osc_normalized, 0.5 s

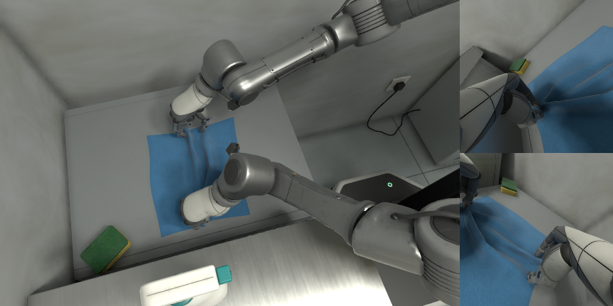R 651 -380 737, -5 9 -99, 100 2 -4, 21, tips 15 26 134, 16 79 135, 7 47 80, -11 44 71. L 680 -153 725, -2 8 -100, -100 -2 2, 0, tips 18 -44 133, 18 -58 134, 7 -48 68, -11 -46 61. Camera 666 41 1504, -11 -40 -91, -97 26 1

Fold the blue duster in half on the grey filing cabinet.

[-0.028, -0.001, -0.081, 0.003, -0.055, -0.001, 0.63, 0.000, 0.000, 0.000, 0.000, -0.008, -0.001, 0.000, 0.000, 0.000, 0.000, 0.000, 0.000, 0.000, 0.000, 0.000, 0.000, 0.000, 0.000, 1.00, 0.000, 0.000, 0.000, 0.000, 0.000, 0.000, 0.000, 0.000, 0.000, 0.000, 0.000, 0.000]
